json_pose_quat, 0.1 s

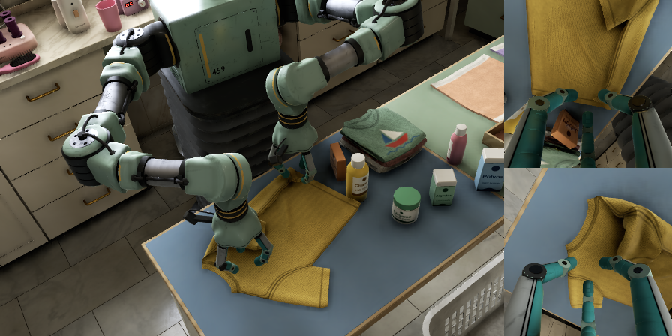R 569 -208 884, 0 1 -100, -35 93 1, 40, tips 0 -28 146, 24 14 146, -24 14 147. L 435 -6 908, 0 0 -100, -41 -91 0, 36, tips 0 26 147, 22 -13 147, -22 -13 147. Base. Camera 1143 -354 1704, -68 23 -70, 43 89 -12
{"right": {"position": [0.569, -0.208, 0.884], "rotation": [0.000, 0.180, -0.984, -0.004], "gripper": 0.040, "thumb": [0.000, -0.028, 0.146], "index": [0.024, 0.014, 0.146], "middle": [-0.024, 0.014, 0.147]}, "left": {"position": [0.435, -0.006, 0.908], "rotation": [0.000, -0.978, 0.209, 0.000], "gripper": 0.036, "thumb": [0.000, 0.026, 0.147], "index": [0.022, -0.013, 0.147], "middle": [-0.022, -0.013, 0.147]}, "base": [0.000, 0.000, 0.000]}

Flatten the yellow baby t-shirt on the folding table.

{"right": {"position": [0.573, -0.213, 0.880], "rotation": [-0.001, 0.180, -0.984, -0.003], "thumb": [0.000, -0.028, 0.147], "middle": [-0.024, 0.014, 0.146]}, "left": {"position": [0.443, -0.007, 0.909], "rotation": [0.000, -0.978, 0.210, 0.000], "thumb": [0.000, 0.026, 0.146]}}
